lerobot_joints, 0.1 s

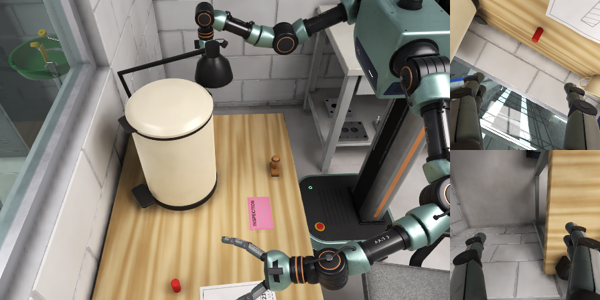R joints 57 0 58 0 -115 -90, 657 -237 172, 0 0 -100, 0 100 0, 126, tips 0 -75 146, 12 74 147, -12 74 147. L joints -5 66 71 -34 25 33, 598 623 178, 95 -13 -28, -1 90 -44, 126, tips 0 75 145, 12 -74 147, -12 -74 147. Torso joints 662. Camera 605 971 985, 0 -68 -73, -100 3 -2
{"right_j1.pos": 57.1, "right_j2.pos": 0.0, "right_j3.pos": 57.7, "right_j4.pos": 0.0, "right_j5.pos": -114.7, "right_j6.pos": -90.0, "right_grip.pos": 100, "right_thumb_x.pos": 0.0, "right_thumb_y.pos": -74.9, "right_thumb_z.pos": 145.6, "right_index_x.pos": 11.5, "right_index_y.pos": 73.6, "right_index_z.pos": 146.7, "right_middle_x.pos": -11.5, "right_middle_y.pos": 73.6, "right_middle_z.pos": 146.7, "left_j1.pos": -4.6, "left_j2.pos": 66.4, "left_j3.pos": 70.9, "left_j4.pos": -33.6, "left_j5.pos": 25.0, "left_j6.pos": 33.4, "left_grip.pos": 100, "left_thumb_x.pos": 0.0, "left_thumb_y.pos": 75.1, "left_thumb_z.pos": 145.5, "left_index_x.pos": 11.5, "left_index_y.pos": -74.1, "left_index_z.pos": 146.6, "left_middle_x.pos": -11.5, "left_middle_y.pos": -74.0, "left_middle_z.pos": 146.6, "t1.pos": 662.3}

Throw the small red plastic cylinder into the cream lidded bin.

{"right_j1.pos": 57.5, "right_j2.pos": 0.0, "right_j3.pos": 57.7, "right_j4.pos": 0.0, "right_j5.pos": -115.1, "right_j6.pos": -90.0, "right_grip.pos": 100, "right_thumb_x.pos": 0.0, "right_thumb_y.pos": -74.9, "right_thumb_z.pos": 145.6, "right_index_x.pos": 11.5, "right_index_y.pos": 73.6, "right_index_z.pos": 146.8, "right_middle_x.pos": -11.5, "right_middle_y.pos": 73.6, "right_middle_z.pos": 146.8, "left_j1.pos": -5.0, "left_j2.pos": 67.0, "left_j3.pos": 71.3, "left_j4.pos": -33.0, "left_j5.pos": 24.7, "left_j6.pos": 33.5, "left_grip.pos": 100, "left_thumb_x.pos": 0.0, "left_thumb_y.pos": 75.2, "left_thumb_z.pos": 145.4, "left_index_x.pos": 11.5, "left_index_y.pos": -74.1, "left_index_z.pos": 146.5, "left_middle_x.pos": -11.5, "left_middle_y.pos": -74.1, "left_middle_z.pos": 146.5, "t1.pos": 636.5}
